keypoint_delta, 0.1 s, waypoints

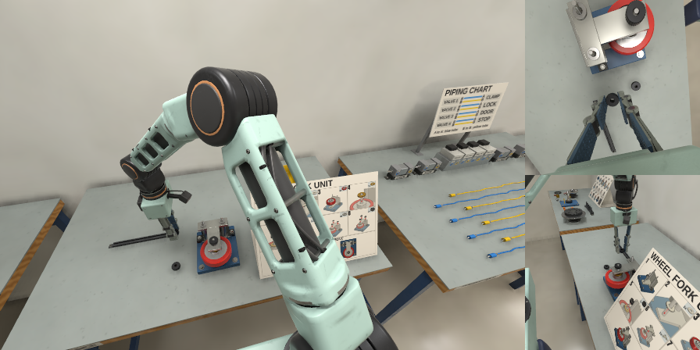R -292 602 412, 0 100 1, 21 1 -98, 26. Base. Camera 716, 0 66 75, 100 0 0

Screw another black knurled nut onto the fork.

R544449508482500476517500522 B499501500
